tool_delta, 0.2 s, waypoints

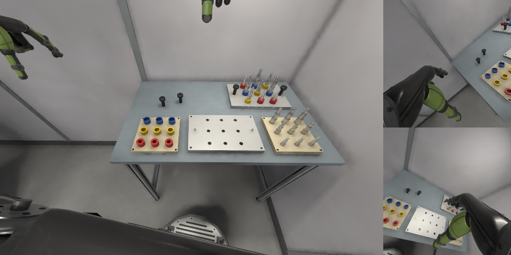R 34 55 327, 0 100 0, 18 0 98, 96, tips 15 -12 123, 21 106 124, 4 106 125, -13 107 122, -28 104 102. L -424 193 392, 10 99 2, -18 4 -98, 96, tips 15 12 123, 24 -105 124, 6 -106 125, -10 -40 66, -22 -39 60. Base. Camera 550, 0 77 63, 100 0 0

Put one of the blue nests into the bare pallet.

R500500500t500500500 L512480554500503506500t500500500i499500500m500500500r500500500l500500500 B500500500
